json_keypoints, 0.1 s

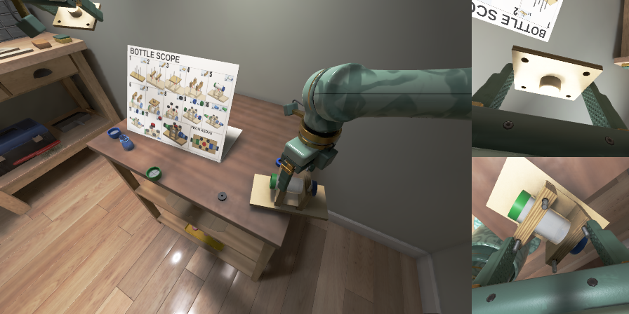R 475 -129 876, 1 1 -100, 63 -78 -1, 89. L 721 400 1139, 83 9 -55, -5 100 8, 85. Base. Head 3 48. Camera 215 4 1220, 67 3 -74, 5 -100 0
{"right": {"points": [473.9, -130.7, 995.8, 440.5, -86.7, 876.2, 509.3, -171.4, 875.5]}, "left": {"points": [621.1, 389.7, 1205.7, 717.8, 452.6, 1143.6, 723.3, 348.1, 1135.2]}, "base": [0.0, 0.0, 0.000], "head": [0.052, 0.833]}

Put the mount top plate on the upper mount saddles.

{"right": {"points": [482.1, -119.3, 998.2, 452.1, -78.9, 878.5, 513.8, -156.3, 877.9]}, "left": {"points": [620.6, 389.8, 1205.7, 717.6, 447.7, 1143.3, 722.6, 353.1, 1135.7]}}
